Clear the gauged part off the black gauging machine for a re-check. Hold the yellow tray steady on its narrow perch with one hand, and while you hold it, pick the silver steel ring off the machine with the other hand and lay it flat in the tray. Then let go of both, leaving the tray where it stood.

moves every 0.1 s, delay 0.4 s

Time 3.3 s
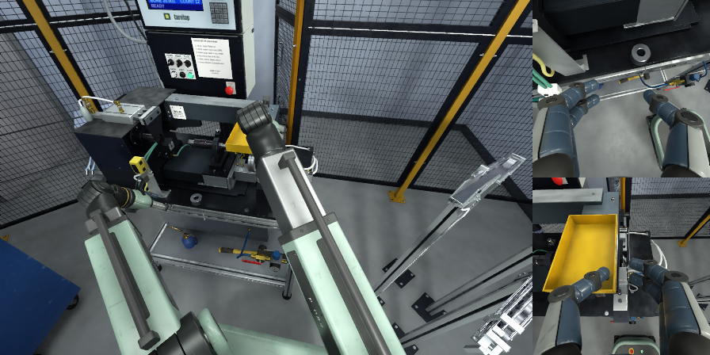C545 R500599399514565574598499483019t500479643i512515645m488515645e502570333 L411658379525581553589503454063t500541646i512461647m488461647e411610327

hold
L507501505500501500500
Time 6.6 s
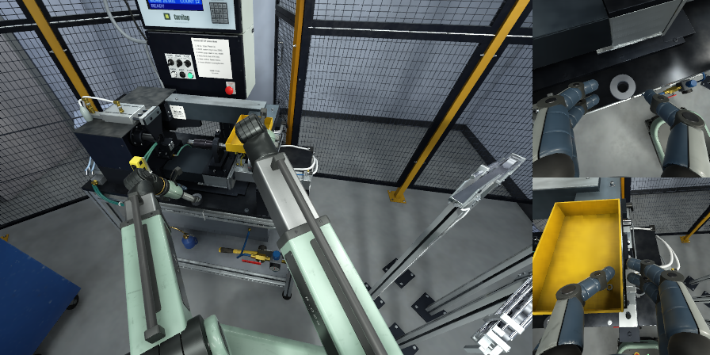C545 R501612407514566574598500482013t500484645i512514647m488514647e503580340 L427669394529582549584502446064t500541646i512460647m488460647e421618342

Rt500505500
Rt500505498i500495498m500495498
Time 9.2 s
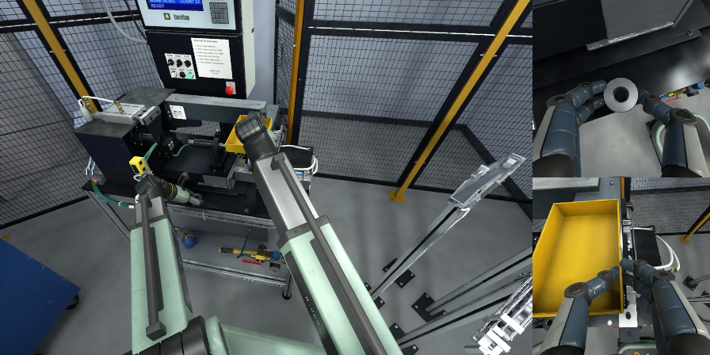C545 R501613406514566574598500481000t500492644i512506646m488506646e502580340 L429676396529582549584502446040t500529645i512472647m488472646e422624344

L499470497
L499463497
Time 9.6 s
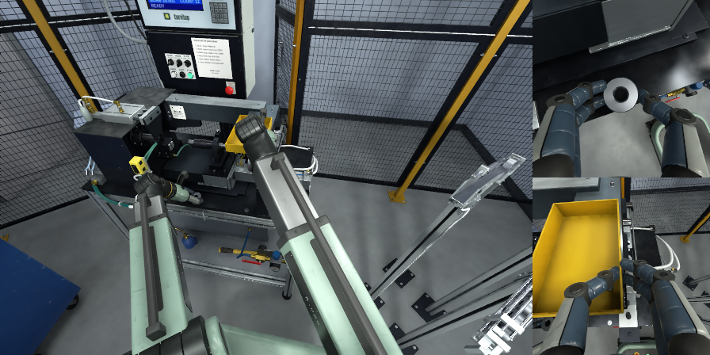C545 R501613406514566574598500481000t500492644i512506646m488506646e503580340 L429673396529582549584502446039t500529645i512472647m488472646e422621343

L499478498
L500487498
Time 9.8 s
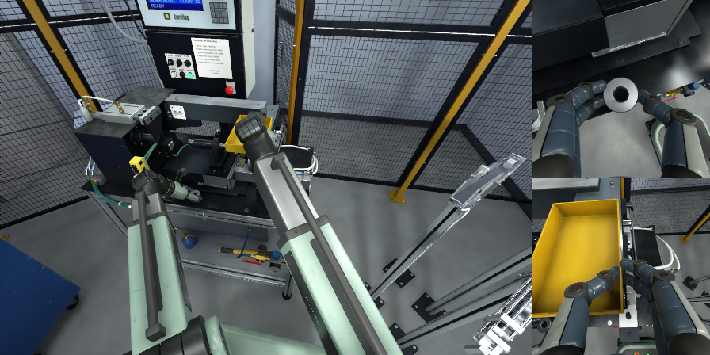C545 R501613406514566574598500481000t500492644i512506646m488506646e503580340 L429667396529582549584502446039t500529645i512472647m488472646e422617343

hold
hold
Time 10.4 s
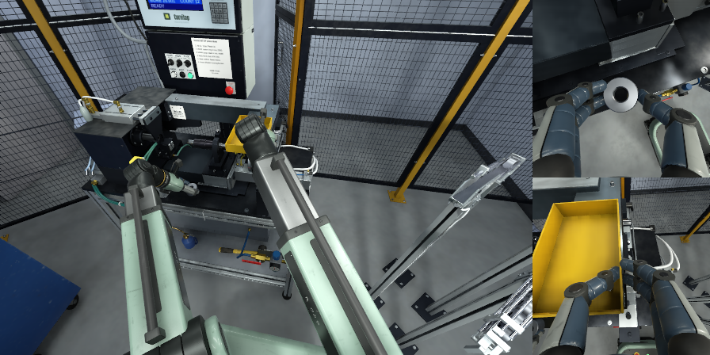C545 R501613406514566574598500481000t500492644i512506646m488506646e503580340 L428659395529582549584502446039t500529645i512472647m488472646e422610342

L505451503500507500500
L508439506500508500500
L513433508500509500500
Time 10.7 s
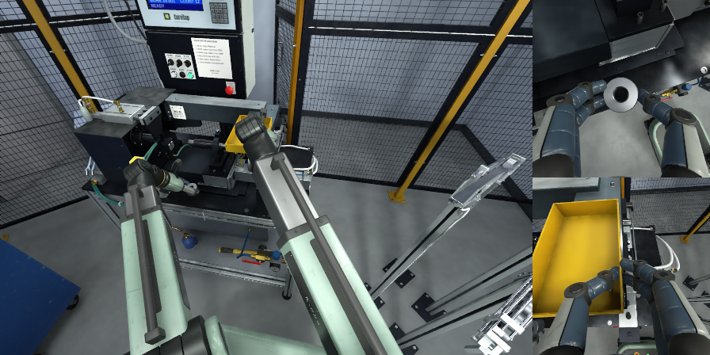C545 R501613406514566574598500481000t500492644i512506646m488506646e503580340 L428658395529582549584502446039t500529645i512472647m488472646e422610342

L517431511500510500500
L523432513500510500500
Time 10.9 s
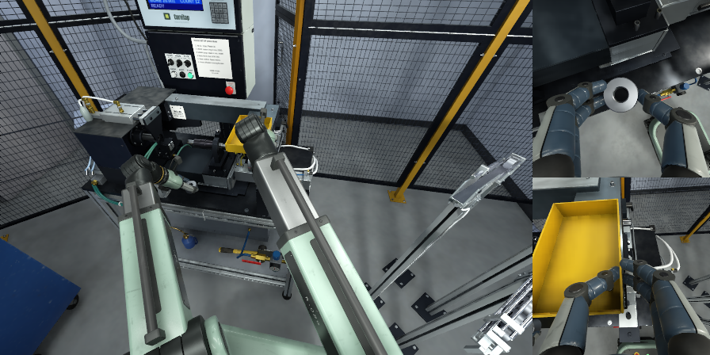C545 R501613406514566574598500481000t500492644i512506646m488506646e503580340 L429652395531582548583502444039t500529645i512472647m488472646e421604343

L527434516500510500500
L531436518500510500500
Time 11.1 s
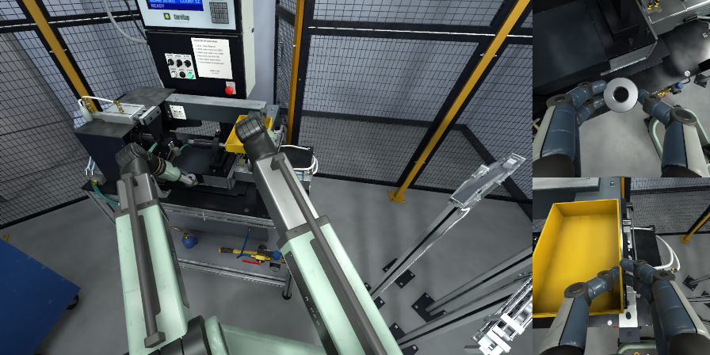C545 R501613406514566574598500481000t500492644i512506646m488506646e503580340 L430642396533582546580502440039t500529645i512472647m488472646e421596346

L536439520501511500500
L540443522501511499500
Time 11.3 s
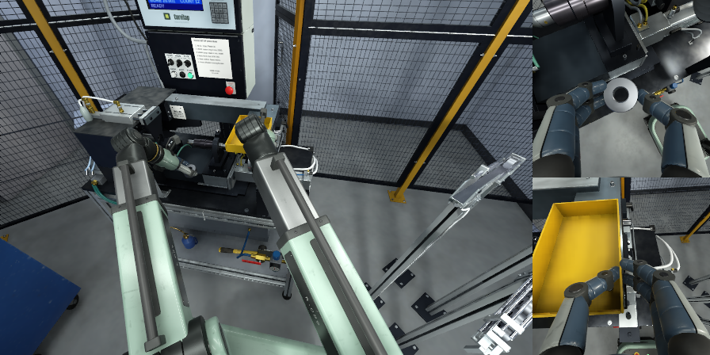C545 R501613406514566574598500481000t500492644i512506646m488506646e503580340 L433631398536582544576502435039t500529645i512472647m488472646e422588349

L545447523501511499500
L549453525500512499500
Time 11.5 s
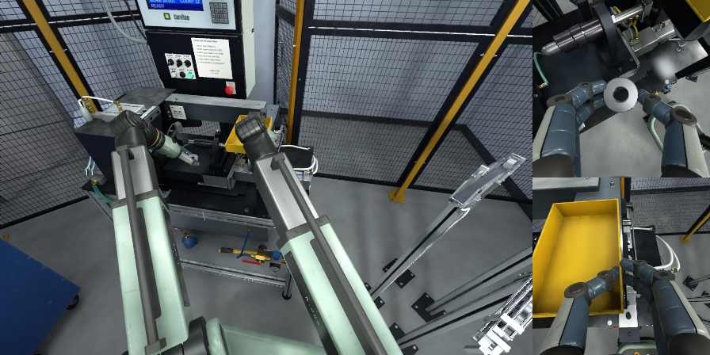C545 R501613406514566574598500481000t500492644i512506646m488506646e502580340 L438621401538582542573502431039t500529645i512472647m488472646e424579353

L553459527500512500500
L557468529500513500500
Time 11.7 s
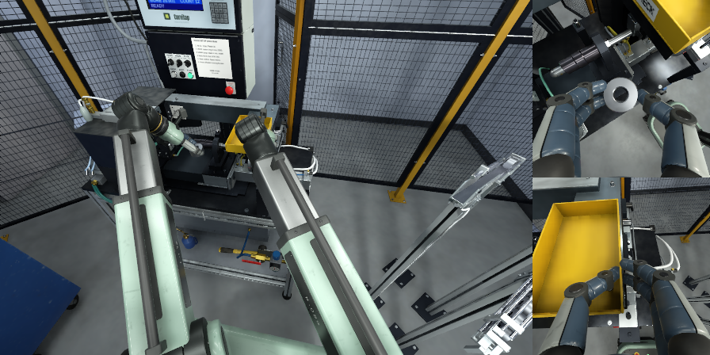C545 R501613406514566574598500481000t500492644i512506646m488506646e502580340 L444612404540582540568502427039t500529645i512472647m488472646e427571358

L561477529500513500500t500468487i500527490m500527491
L563490529500513500500
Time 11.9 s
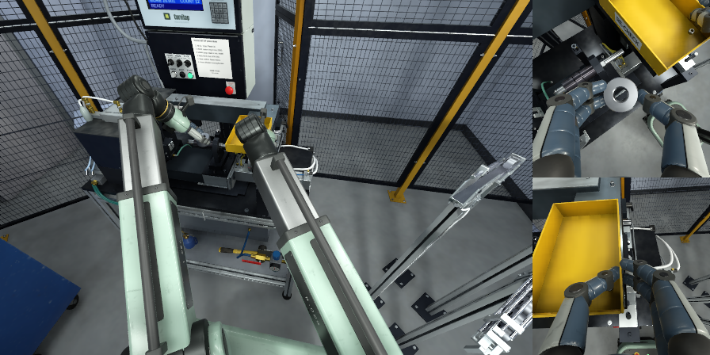C545 R501613406514566574598500481000t500492644i512506646m488506646e502580340 L451605408543582538564502423039t500529645i512472647m488472646e432565363

L562502529501513500500
L556516526501512499500
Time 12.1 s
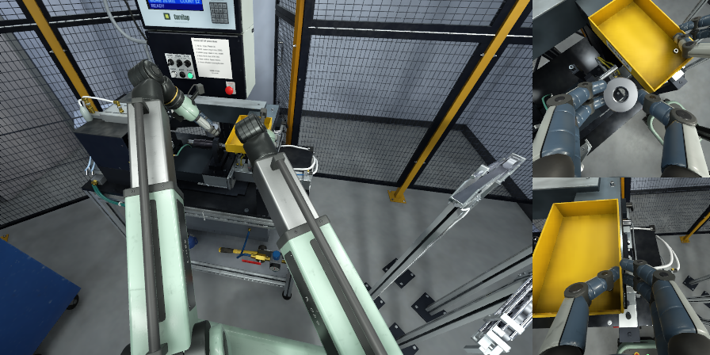C545 R501613406514566574598500481000t500492644i512506646m488506646e502580340 L460599413545582535558502419039t500529645i512472647m488472646e438560369

L548524522500511499500
L535528516500508499500
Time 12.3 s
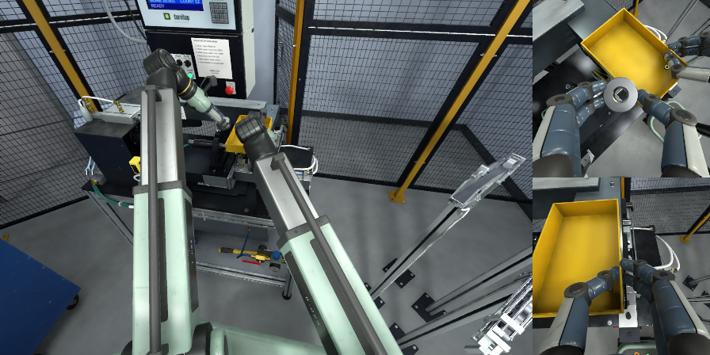C545 R501613406514566574598500481000t500492644i512506646m488506646e502580340 L470597417548582531552502415039t500529645i512472647m488472646e445557376

L523528510
L513524505
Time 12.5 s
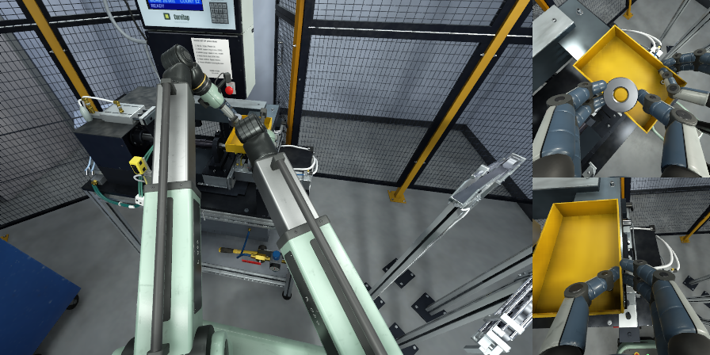C545 R501613406514566574598500481000t500492644i512506646m488506646e502580340 L479599422550582528546502411039t500529645i512472647m488472646e451559382

L507520502
L504515501
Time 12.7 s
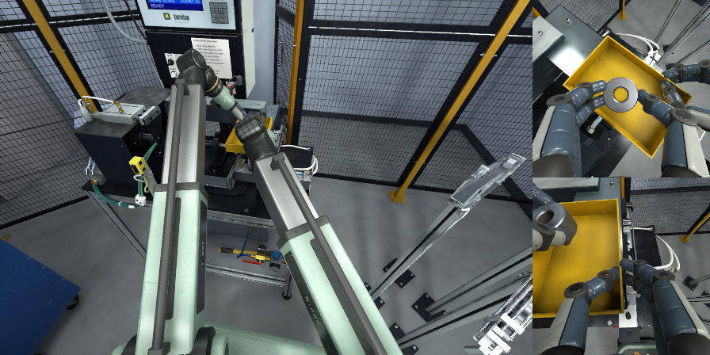C545 R501613406514566574598500481000t500492644i512506646m488506646e502580340 L486603425551582525541502409039t500529645i512472647m488472646e456562386

L503511500
L502506500
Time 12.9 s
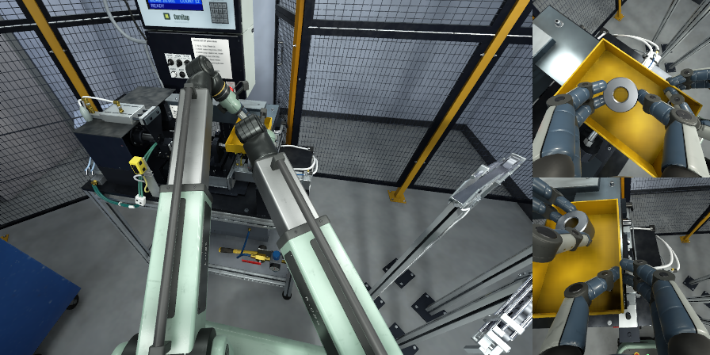C545 R501613406514566574598500481000t500492644i512506646m488506646e502580339 L489608426552582524540501408039t500529645i512472647m488472646e458566388

L501502499
hold
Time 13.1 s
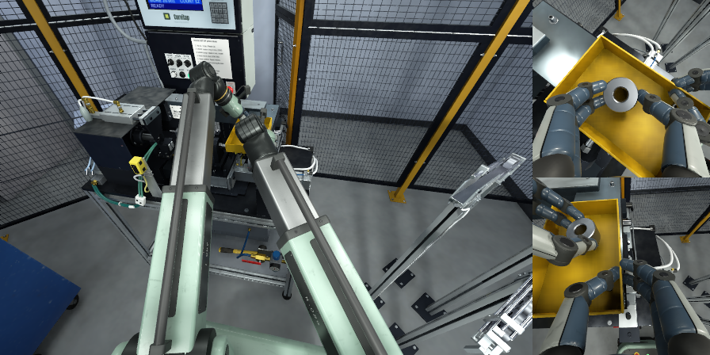C545 R501613406514566574598500481000t500492644i512506646m488506646e502580339 L489611426552582524540502408039t500529645i512472647m488472646e458569388

hold
L500501500t500483495i500514496m500514496
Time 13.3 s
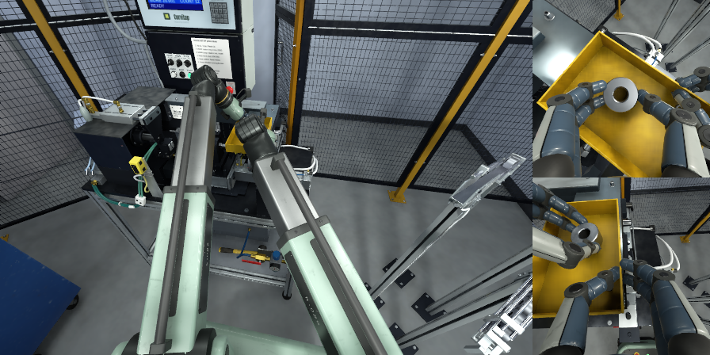C545 R501613406514566574598500482000t500492644i512506646m488506646e502580340 L490612426552582524540502408039t500529645i512472647m488472646e459570388

Lt500501500i500501500m500501500
Lt500502500i500498500m500498500
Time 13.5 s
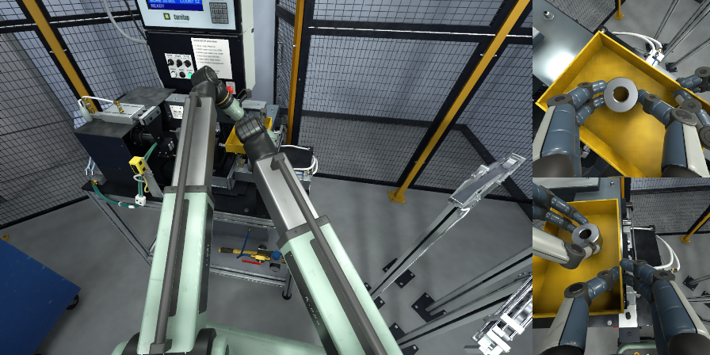C545 R501613406514566574598500482000t500492644i512506646m488506646e502580340 L490612426552582524540502408039t500529645i512472647m488472646e459570388

Lt500503500i500496500m500496500
Lt500507500i500491500m500490500
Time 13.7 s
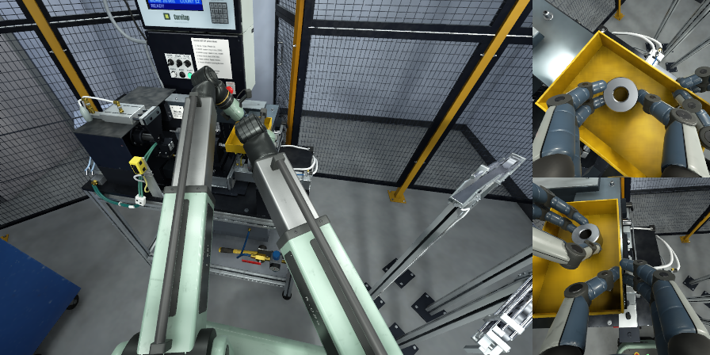C545 R501613406514566574598500482000t500492644i512506646m488506646e502580340 L490613426552582524540502408040t500529645i512472647m488472646e459570388

Lt500508500i500492500m500489500
Lt500505500m500490500
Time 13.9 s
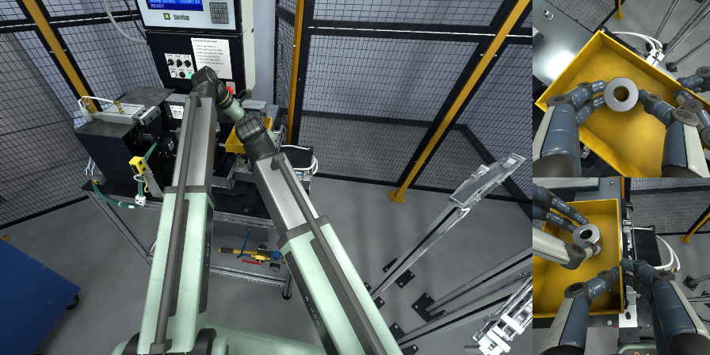C545 R501613406514566574598500482000t500492644i512506646m488506646e502580340 L490613426552582524540502408043t500532645i512471647m488471646e459571388

Li500498500m500492501
hold
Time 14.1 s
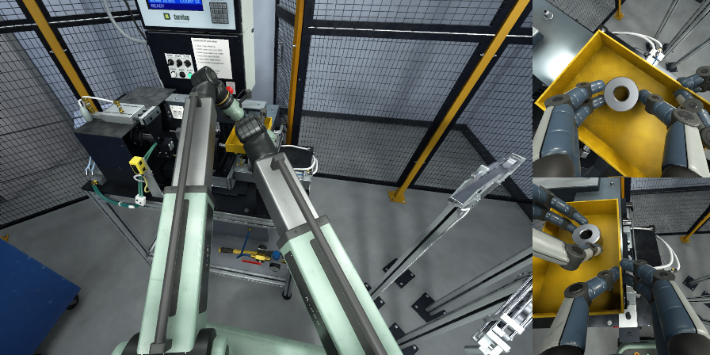C545 R501613407514566574598500482000t500492644i512506646m488506646e502580340 L490613426552582524540502408048t500534645i512468647m488469646e459571388

hold
Rt500515492i500488494m500487494 L499493498
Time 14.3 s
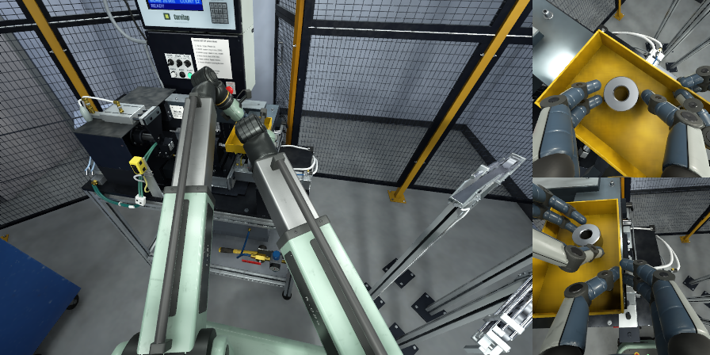C545 R501613407514566574598500482000t500492644i512506646m488506646e502580340 L490613426552582524540502408059t500539645i512463647m488463646e459571388

Rt500500501i500499500m500499500 L496485497501499498500m500498501
Rt500498500i500502500m500502500 L491475494502497496500m500501500
R500498499t500496500i500504500m500504500 L485468491503496495500m500504500
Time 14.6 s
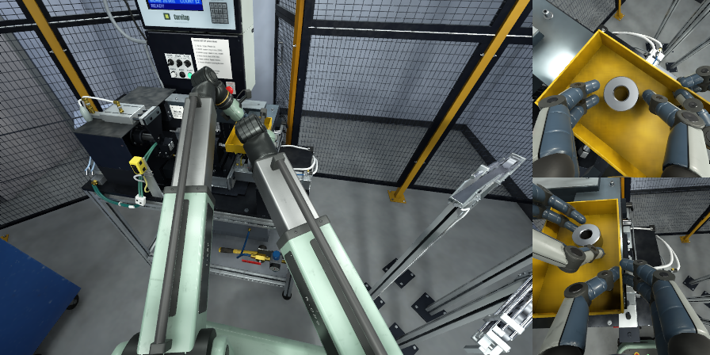C545 R501613407514566574598500482000t500492644i512506646m488506646e502580340 L490613426552582524540502408060t500539645i512463647m488460647e459571388

R500493497t500490499i500512499m500511499 L477463487503495493500
R500487495t500479500i500521500m500521500 L469459483503494492500
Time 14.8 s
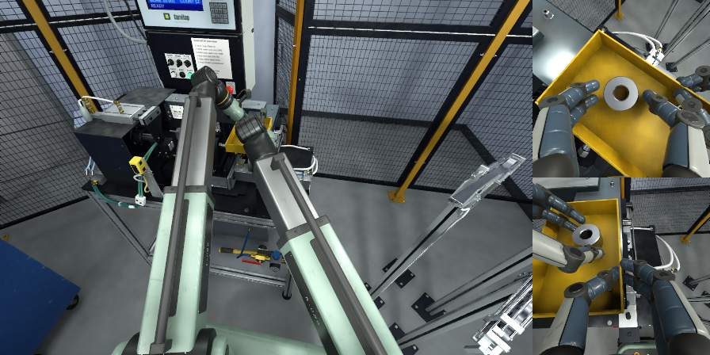C545 R501613407514566574598500481000t500491645i512506646m488507646e502580340 L489611426552582524540502408061t500539645i512463647m488458647e458570387

R500479491t500484500i500517500m500517500 L462460480503494491500
R500471488500499500500t500491500 L457462478504493491500
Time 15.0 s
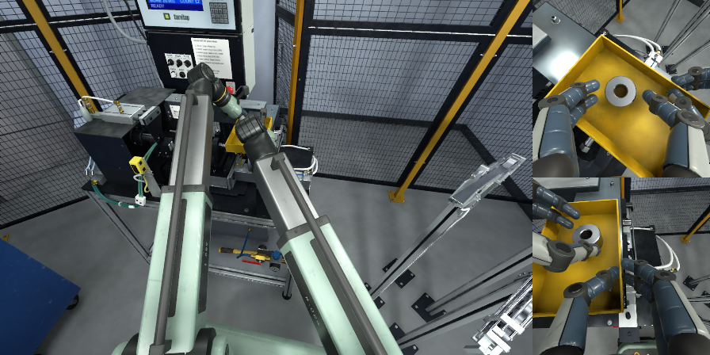C545 R501612406514566574598500482002t500489645i512508646m488509647e502580340 L487607425554580527542502409060t500539645i512463647m488460647e456567385

R503461483t500498500 L456468478504493492500
R507453477500499500500 L457472479503494493500
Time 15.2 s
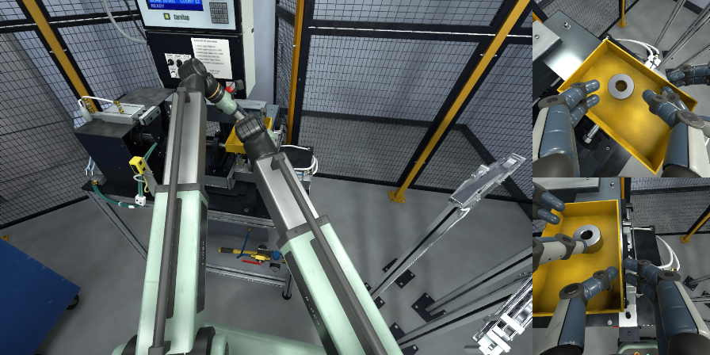C545 R501611406514566574598500482021t500480645i512518646m488517646e502579339 L483601423556577530545502411060t500539645i512463647m488461647e451563382

R515451471500499500500 L463478482502495494500
R523455467500499500500 L470483486502496495500
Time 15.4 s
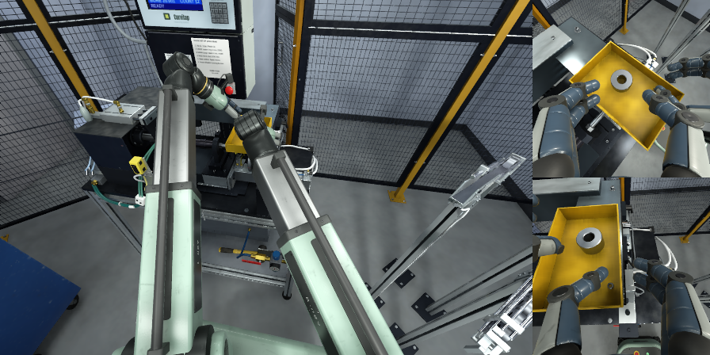C545 R501607404514566574598500482038t500471645i512527646m488527646e502576338 L476595420559574533548501412059t500539645i512463647m488462647e444560377

R532468467 L481489491
R537481469
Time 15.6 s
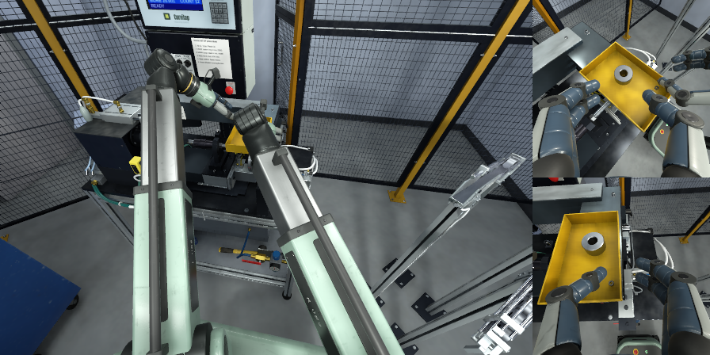C545 R501600401513566574598500482040t500471645i512528646m488528646e503570335 L469590416561570537551501414059t500539645i512463647m488462647e437558372

R536493474
R531498480500501500500
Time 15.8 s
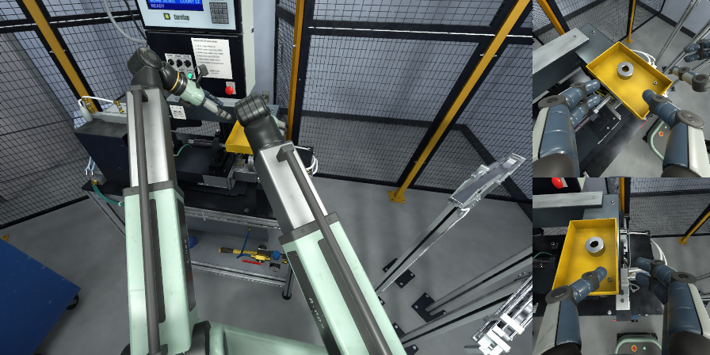C545 R504593396513566574599500483040t500471645i512528646m488528646e506564331 L464587414562568539554500416059t500539645i512463647m488462647e432556369

R521500488
R511500494
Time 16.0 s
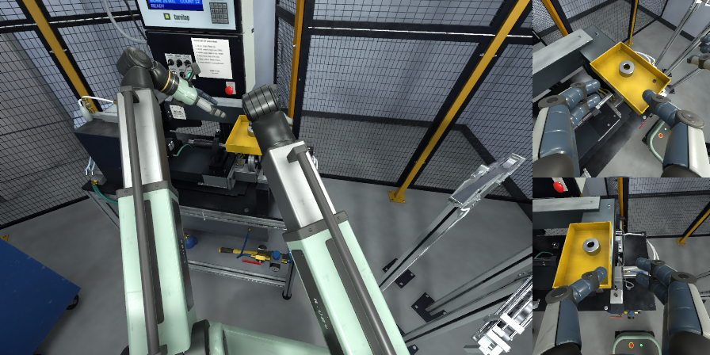C545 R510589391512566574599500483040t500471645i512528646m488528646e511561326 L462586413562567540554500416059t500539645i512463647m488462647e430556367

hold
hold
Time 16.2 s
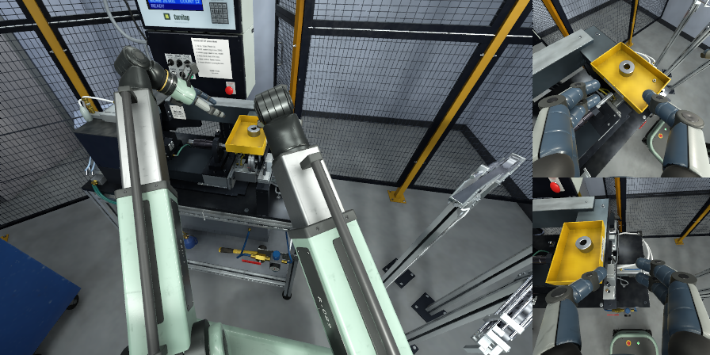C545 R515588387512566574599500483040t500471645i512528646m488528646e515561322 L461585413562567540554500416059t500539645i512463647m488462647e430556367

hold
hold
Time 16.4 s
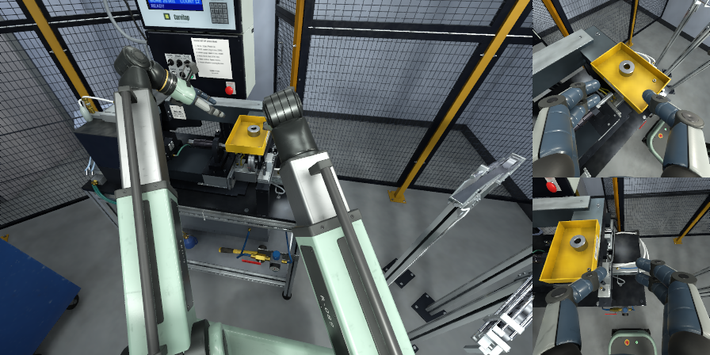C545 R517589386513566574599500483040t500471645i512528646m488528646e517562321 L461585413562567540554500416059t500539645i512463647m488462647e430556367

hold
hold
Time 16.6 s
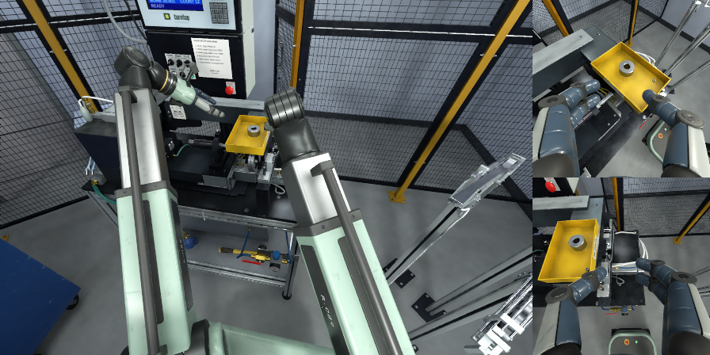C545 R517589386513566574598500483040t500471645i512528646m488528646e517562321 L461585413562567540554500416059t500539645i512463647m488462647e430556367

hold
hold
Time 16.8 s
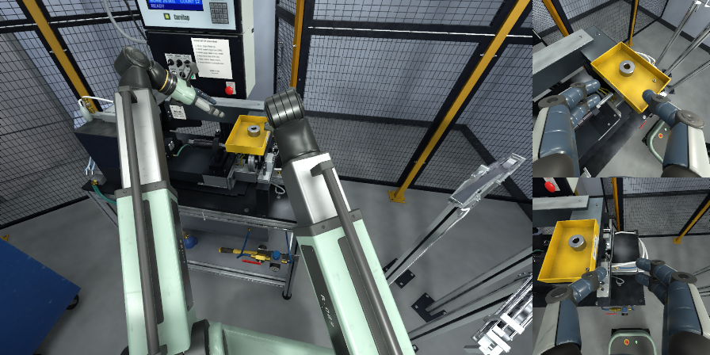C545 R518589386513566574598500483040t500471645i512528646m488528646e517562321 L461585413562567540554500416059t500539645i512463647m488462647e430556367

hold
hold
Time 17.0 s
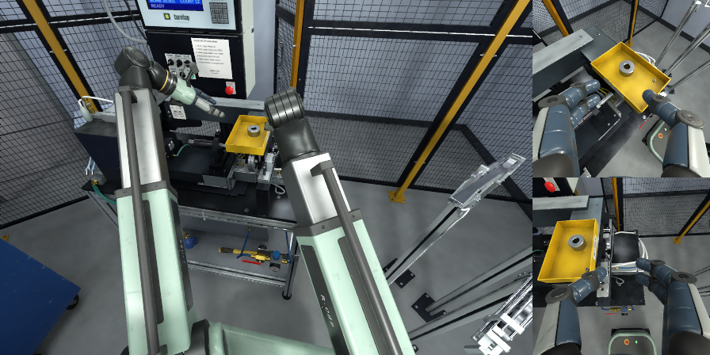C545 R518589386513566574598500483040t500471645i512528646m488528646e517562321 L461585413562567540554500416059t500539645i512463647m488462647e430556367

hold
hold
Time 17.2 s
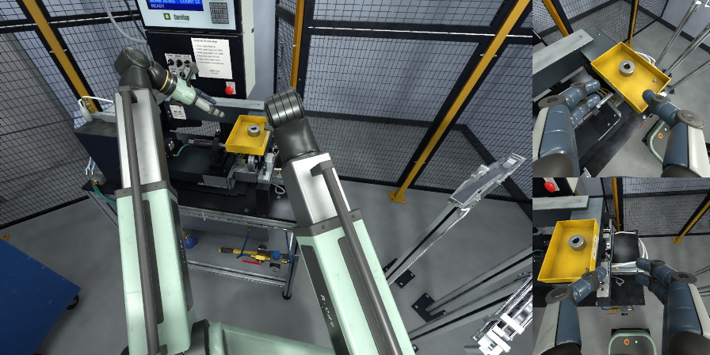C545 R518589386513566574598500483040t500471645i512528646m488528646e517562321 L461585413562567540554500416059t500539645i512463647m488462647e430556367

done
